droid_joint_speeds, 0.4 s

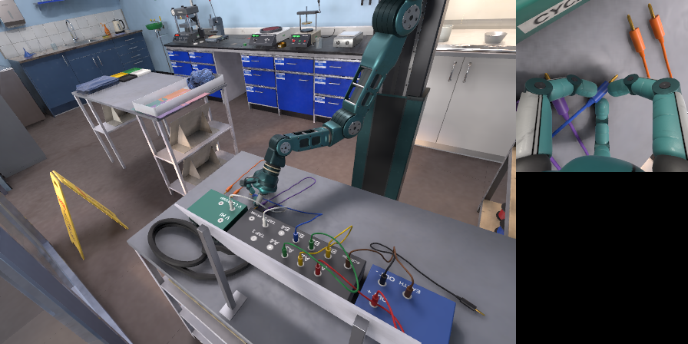R joints 30 20 78 13 -63 107, 505 -294 826, 4 -51 -86, -87 -44 23, 16, tips 0 -16 136, 15 9 136, -14 8 136. Torso joints 714. Base. Camera 1043 224 1503, -59 -54 -60, -59 79 -12

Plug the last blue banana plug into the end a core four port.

[0.00, 0.00, 0.00, 0.00, 0.00, 0.00, 0.94, 0.000, 0.004, -0.004, -0.010, -0.007, -0.007, 0.008, -0.006, -0.007, 0.000, 0.000, 0.000, 0.000]
